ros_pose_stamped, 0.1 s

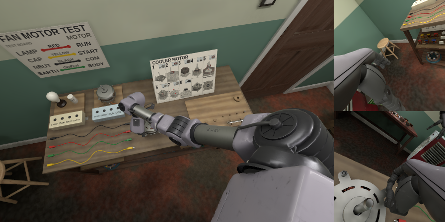R 461 -204 79, 0 -1 -100, -53 85 -1, 0, tips 16 40 106, 21 49 108, 5 45 63, -12 43 56, -28 41 50. L 266 414 198, 0 0 -100, -99 -14 0, 96, tips 15 12 123, 26 -105 124, 5 -106 125, -16 -106 122, -40 -102 103. Base. Head -57 65. Camera 193 -51 953, 23 -35 -91, -84 -54 0
right_pose: {position: {x: 0.4613, y: -0.2042, z: 0.0788}, orientation: {x: 0.274, y: -0.962, z: 0.005, w: 0.001}}
right_gripper: {position: 0.0000}
right_thumb: {thumb_x: 0.0155, thumb_y: 0.0401, thumb_z: 0.1063}
right_index: {index_x: 0.0211, index_y: 0.0493, index_z: 0.1083}
right_middle: {middle_x: 0.0050, middle_y: 0.0448, middle_z: 0.0626}
right_ring: {ring_x: -0.0118, ring_y: 0.0433, ring_z: 0.0558}
right_little: {little_x: -0.0278, little_y: 0.0406, little_z: 0.0503}
left_pose: {position: {x: 0.2662, y: 0.4143, z: 0.1977}, orientation: {x: 0.755, y: -0.656, z: -0.001, w: 0.001}}
left_gripper: {position: 0.0960}
left_thumb: {thumb_x: 0.0150, thumb_y: 0.0120, thumb_z: 0.1231}
left_index: {index_x: 0.0259, index_y: -0.1055, index_z: 0.1244}
left_middle: {middle_x: 0.0050, middle_y: -0.1062, middle_z: 0.1253}
left_ring: {ring_x: -0.0161, ring_y: -0.1063, ring_z: 0.1217}
left_little: {little_x: -0.0397, little_y: -0.1020, little_z: 0.1032}
base: {forward: 0.0000, left: 0.0000, turn_left: 0.000}
head: {pan: -0.995, tilt: 1.134}

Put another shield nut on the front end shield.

right_pose: {position: {x: 0.4618, y: -0.2046, z: 0.0768}, orientation: {x: 0.057, y: -0.998, z: 0.003, w: -0.002}}
right_thumb: {thumb_x: 0.0165, thumb_y: 0.0441, thumb_z: 0.1054}
right_index: {index_x: 0.0212, index_y: 0.0452, index_z: 0.1059}
right_middle: {middle_x: 0.0050, middle_y: 0.0443, middle_z: 0.0629}
right_ring: {ring_x: -0.0117, ring_y: 0.0429, ring_z: 0.0558}
right_little: {little_x: -0.0276, little_y: 0.0407, little_z: 0.0502}
left_pose: {position: {x: 0.2654, y: 0.4142, z: 0.1975}, orientation: {x: 0.755, y: -0.656, z: -0.001, w: 0.001}}
left_thumb: {thumb_x: 0.0150, thumb_y: 0.0119, thumb_z: 0.1231}
left_index: {index_x: 0.0259, index_y: -0.1054, index_z: 0.1244}
base: {forward: 0.0001, left: 0.0002, turn_left: 0.000}
